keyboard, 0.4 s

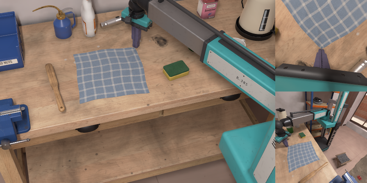R 18 1166 1300, 0 100 0, -83 0 55, 1. Camera 2058, 2 75 66, 100 -2 0

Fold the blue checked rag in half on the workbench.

> a8 r18 s13 e4 x1
